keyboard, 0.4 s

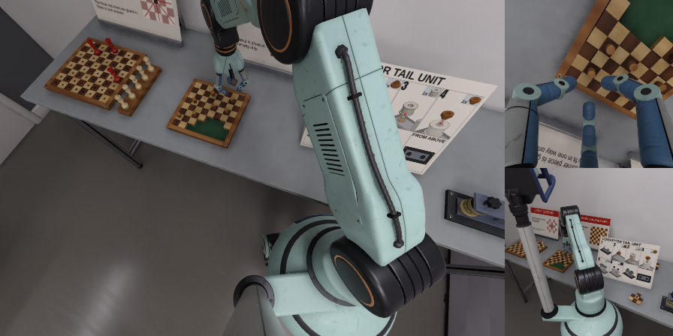R -71 595 534, 1 100 1, -96 1 29, 37, tips 0 -26 146, 23 13 147, -23 13 146. Base. Head -5 69. Camera 695, 0 93 36, 100 0 0

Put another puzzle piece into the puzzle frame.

> d33 r56 s5 q1 x1
